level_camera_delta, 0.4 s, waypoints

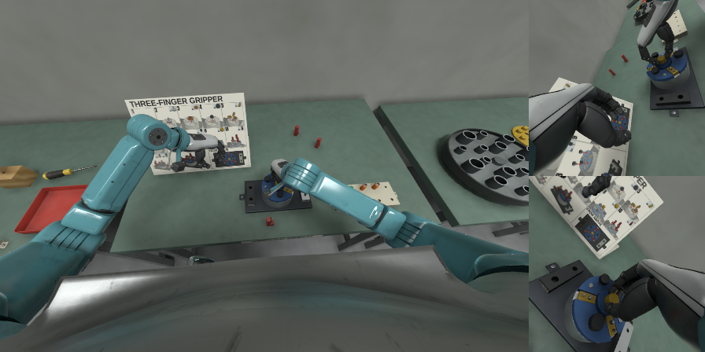R 50 546 315, 2 100 0, -25 1 97, 16, tips 15 30 124, 24 61 125, 6 62 125. L -173 480 357, 0 100 0, -71 0 -70, 30, tips 15 -24 124, 24 -70 125, 6 -69 125. Base. Camera 651, 0 85 53, 100 0 0

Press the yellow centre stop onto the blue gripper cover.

R500504499500500500485t500513496i499495498m500493496 L500500500t500500500i500500500m500499500
